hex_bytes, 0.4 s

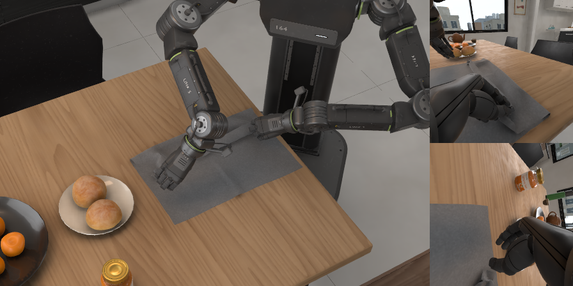R -49 1430 1156, -30 89 34, -49 17 -86, 24, tips 13 21 104, 18 57 106, 3 58 105, -11 58 102, -23 60 92. L 177 1462 1390, -32 76 57, 92 10 37, 0, tips 13 -34 106, 19 -45 106, 3 -40 105, -10 -38 103, -23 -40 92. Camera 1490, 3 74 67, 100 -4 0

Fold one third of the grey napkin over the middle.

8148077C874AB0F9A9B1F8008008008008008008008008008008008008008008007F9804802800800800FF5800800800800800800800800800800800800800800800
